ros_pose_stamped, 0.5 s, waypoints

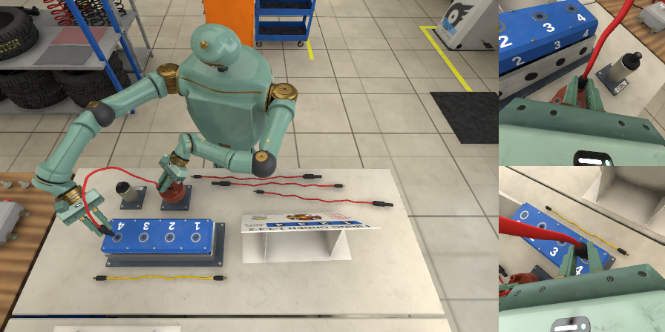R 708 -197 230, 36 60 -72, 87 -50 1, 20. L 494 -136 146, 68 -40 -61, -51 -86 -1, 15. Base. Camera 808 296 957, -52 -13 -84, -26 97 1
right_pose: {position: {x: 0.7077, y: -0.1969, z: 0.2304}, orientation: {x: -0.801, y: -0.466, z: -0.328, w: 0.182}}
right_gripper: {position: 0.0201}
left_pose: {position: {x: 0.4939, y: -0.1361, z: 0.1458}, orientation: {x: 0.864, y: -0.240, z: 0.427, w: 0.115}}
left_gripper: {position: 0.0152}
base: {forward: 0.0000, left: 0.0000, turn_left: 0.000}

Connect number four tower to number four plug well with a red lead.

right_pose: {position: {x: 0.7076, y: -0.1967, z: 0.2281}, orientation: {x: -0.801, y: -0.466, z: -0.328, w: 0.182}}
right_gripper: {position: 0.0000}
left_pose: {position: {x: 0.4944, y: -0.1354, z: 0.1474}, orientation: {x: 0.868, y: -0.237, z: 0.422, w: 0.112}}
left_gripper: {position: 0.0000}
base: {forward: 0.0000, left: -0.0001, turn_left: 0.000}
